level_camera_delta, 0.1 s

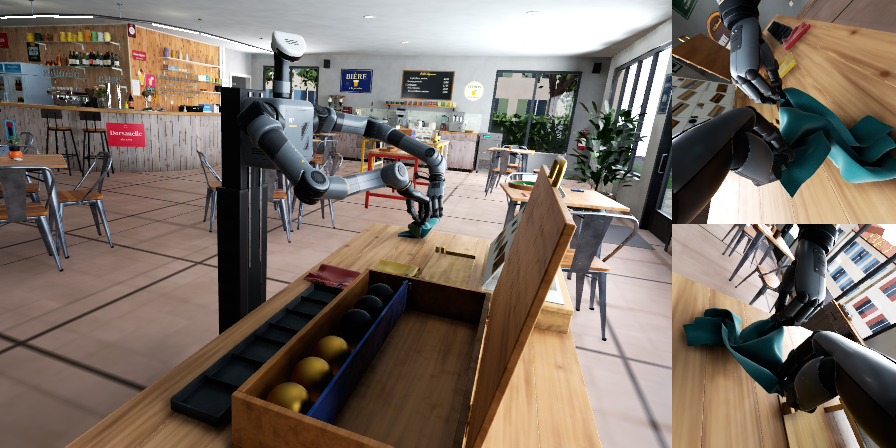R 333 390 1562, 14 99 -8, 88 -9 47, 0, tips 14 47 119, 24 55 124, 6 58 124, -13 51 121. L 418 390 1681, 15 99 -5, 29 0 96, 0, tips 16 -51 118, 24 -54 124, 6 -54 123, -13 -51 121. Base. Camera 495, 1 26 97, 100 -6 0

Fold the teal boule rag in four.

R495481485496489495500t507523487i498482491m500489495r500500500 L488481491498503493500t505481489i499517491m500508496r500499500 B500500500
